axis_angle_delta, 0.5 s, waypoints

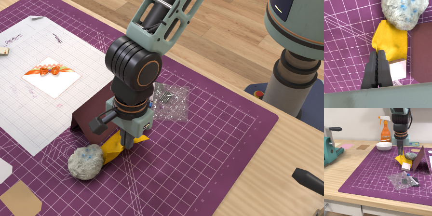R 654 450 40, 15 15 -98, 70 -71 0, 2. Camera 622 841 681, -7 -61 -79, -99 13 0

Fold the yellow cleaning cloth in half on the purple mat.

position: 1.0 -1.2 5.4; rotation: -0.46 0.30 -0.83 0.5; gripper: 0.1
